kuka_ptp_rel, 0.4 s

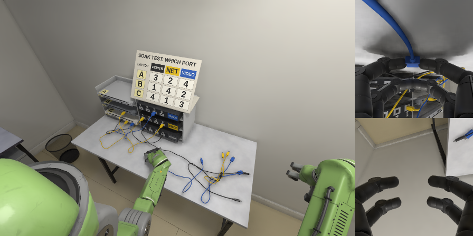R joints 10 -11 62 72 34 -113 -49, 596 -300 1058, 49 -13 -86, 26 97 0, 40, tips 18 -28 131, 18 28 130, -18 28 131, -18 -28 131. L joints 13 -2 25 55 -32 -49 -15, 584 433 821, 51 60 -62, -76 64 0, 15, tips 19 13 130, 18 -18 131, -18 -5 132, -18 5 132. Torso joints 798. Base. Head 25 41. Camera 110 36 1653, 68 32 -66, 42 -91 0

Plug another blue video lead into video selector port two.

R: PTP_REL {A1 -0.03, A2 0.05, A3 -0.02, A4 -0.04, A5 -0.03, A6 0.01, A7 0.02}
R: GRIP(39.9)
L: PTP_REL {A1 -0.75, A2 -5.35, A3 5.48, A4 5.74, A5 5.34, A6 -5.71, A7 -3.31}
L: GRIP(0.0)
L: SET_thumb({thumb_x 0.0, thumb_y -1.1, thumb_z -1.4})
L: SET_index({index_x 0.0, index_y 1.6, index_z -0.7})
L: SET_middle({middle_x 0.0, middle_y 1.1, middle_z -1.1})
L: SET_ring({ring_x 0.0, ring_y -1.2, ring_z -0.8})
